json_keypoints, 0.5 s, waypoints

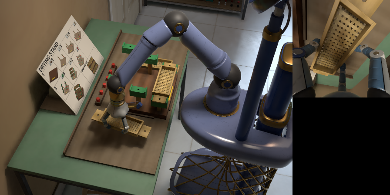R 452 244 98, 1 0 -100, 5 100 0, 84, tips 0 -64 146, 33 26 146, -36 27 146. Base. Camera -33 1188 1420, 24 -63 -74, -93 -36 0
{"arm": {"points": [451.1, 244.2, 218.1, 449.8, 192.1, 98.1, 454.9, 296.2, 98.1], "thumb": [0.0, -64.0, 146.2], "index": [32.7, 25.8, 145.7], "middle": [-36.0, 26.6, 146.0]}, "base": [0.0, 0.0, 0.000]}

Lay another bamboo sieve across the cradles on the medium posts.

{"arm": {"points": [451.4, 233.9, 342.8, 434.6, 192.0, 223.0, 469.4, 274.1, 222.6], "thumb": [0.0, -42.8, 146.4], "index": [32.2, 8.0, 143.8], "middle": [-36.7, 12.1, 145.1]}}
